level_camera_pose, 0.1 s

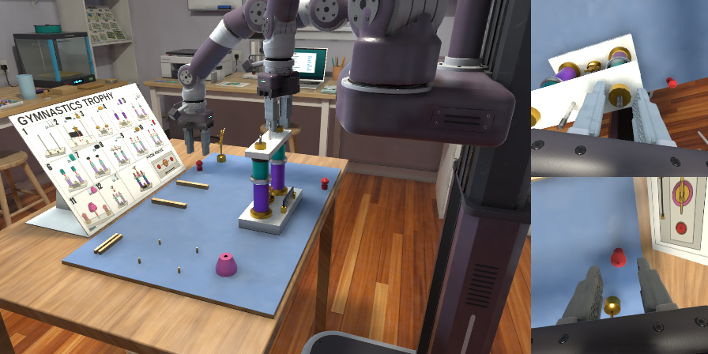R -207 395 1108, 0 100 0, -94 0 34, 42. L 31 256 900, 0 100 0, 72 0 69, 35. Base. Camera 471, 0 40 92, 100 0 0
R448599527500600500406500534042 L508564475500600500572500569035 B500500500

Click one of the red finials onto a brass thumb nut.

L508564475500600500543500590035
